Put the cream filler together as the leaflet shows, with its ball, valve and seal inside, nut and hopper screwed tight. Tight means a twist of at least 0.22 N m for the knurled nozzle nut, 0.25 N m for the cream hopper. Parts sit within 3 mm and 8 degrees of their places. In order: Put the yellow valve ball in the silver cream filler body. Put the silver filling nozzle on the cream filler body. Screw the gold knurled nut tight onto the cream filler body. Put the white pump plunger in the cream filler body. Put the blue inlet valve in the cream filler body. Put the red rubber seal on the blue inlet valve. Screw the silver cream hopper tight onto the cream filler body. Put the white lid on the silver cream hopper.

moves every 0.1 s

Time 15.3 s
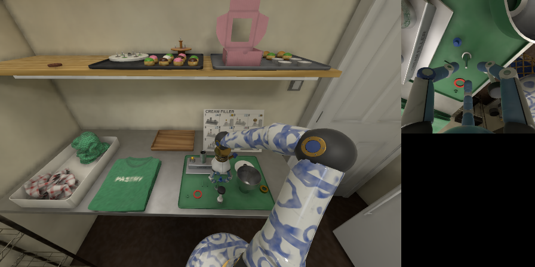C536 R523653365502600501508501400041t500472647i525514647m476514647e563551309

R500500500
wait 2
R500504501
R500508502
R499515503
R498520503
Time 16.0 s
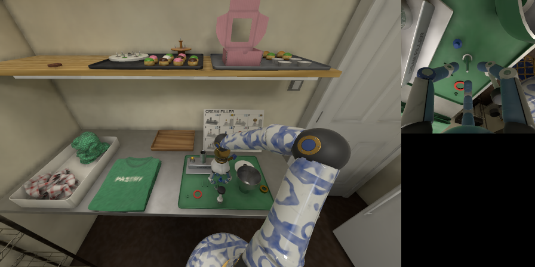C536 R522657366503600500507500400041t500472647i525514647m475514647e563552311

R499525502
R500527500
R500526499
R501523500
R500517501
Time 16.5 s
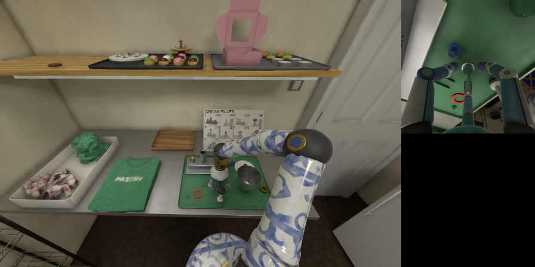C536 R523670367503600500507500400041t500472647i525514647m475514647e564558319

R500511500t500503500i497499500m503499500
R499506500t500509500i493496500m507496500
Rt500513500i490494500m511494500
Rt500513500i489494500m511494500
Rt500502499i498498499m502499499
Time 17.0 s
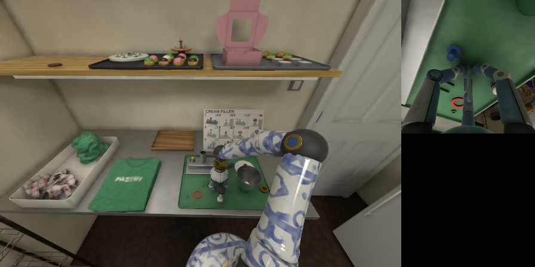C536 R522673367503600501507500400020t500484648i516509648m484509648e563559321

R500500500t500504497i494496496m506496496
Rt500508495i490494494m510494494
R500499500t500510496i488494494m512493494
R500492500
R500483501t500509496
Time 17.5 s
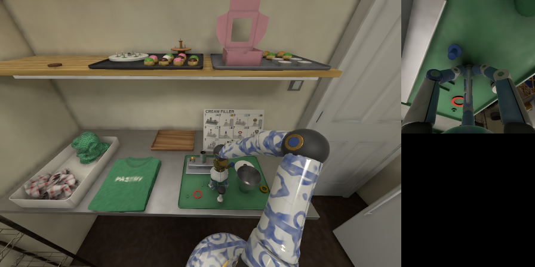C536 R522671367503600501507501400018t500484646i515509646m485509646e563559320

R499470501i489493494m512493494
R497459503500501500500
R492451509500505500500t500510495i488492493m513492493
R485447517500509501500i487493494
R473448528499513500500
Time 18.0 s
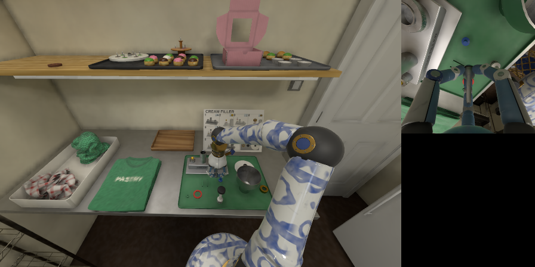C536 R518648372502600501499501400017t500485646i515509646m485509646e560551312

R463452537499517500500
R457464544499520500500
R456477546500521500500
R457491546500521500500
R459502543501520500500
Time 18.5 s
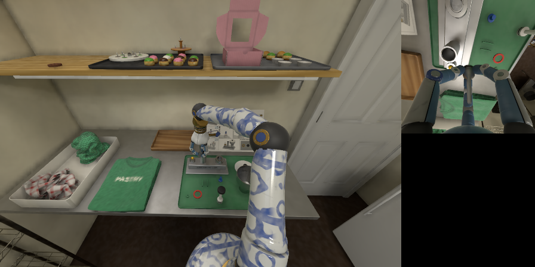C536 R496634393502600499464499407017t500485646i515509646m485508646e545559327

R466513536501517500500i488492493m513493493
R474522527501513500500
R484531516501508500500
R492534507501504500500
R496528502501502500500
